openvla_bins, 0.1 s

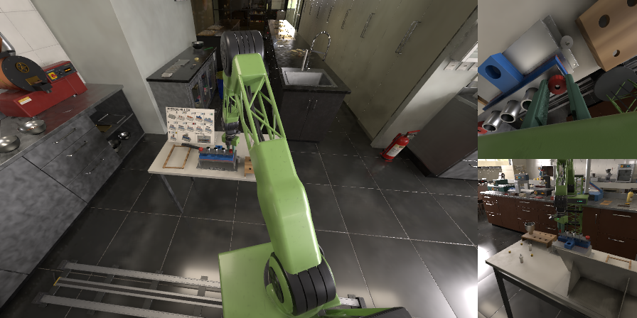R -55 -52 1142, 0 69 72, 90 31 -30, 28. Base. Camera 938, 0 -69 -72

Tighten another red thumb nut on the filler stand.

128 128 128 128 150 151 40 128 128 128
